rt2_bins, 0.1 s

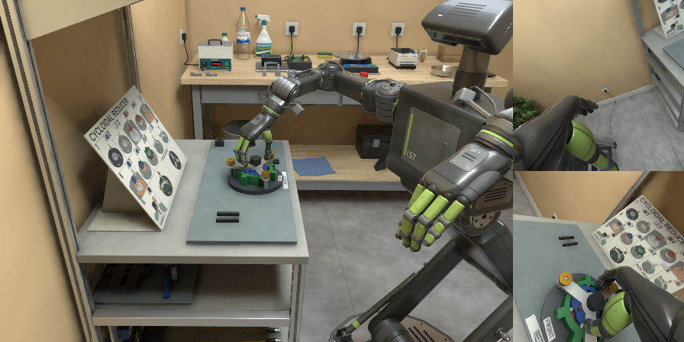R 413 -339 90, 0 -1 -100, 99 15 0, 60, tips 15 9 124, 24 84 125, 6 84 125, -10 41 62, -22 40 56. L 350 305 261, -1 0 -100, -100 -1 1, 96, tips 15 12 123, 21 -106 124, 4 -106 125, -13 -107 122, -28 -104 102. Base. Camera 781 691 618, -30 -83 -46, -94 34 1

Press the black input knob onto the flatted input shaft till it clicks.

0 128 128 128 128 128 128 94 128 128 128 128 128 128 128 128 129 128 128 129 128 128 129 128 128 128 128 128 128 0 128 128 128 128 128 128 128 128 128 128 128 128 128 128 128 128 128 128
